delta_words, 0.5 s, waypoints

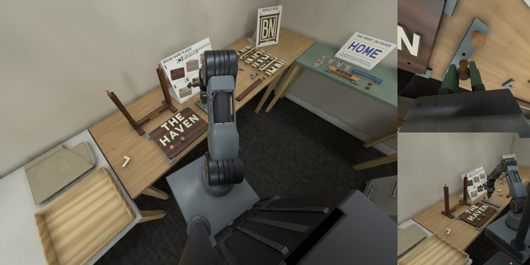R 39 654 628, 0 100 0, 11 0 99, 24. Base. Head -31 60. Camera 1497, 0 87 50, 100 0 0

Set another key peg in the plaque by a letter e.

R left 8 up 66 near 21 tipaway 18 ccw 20 tipright 1 close 24 B500500500
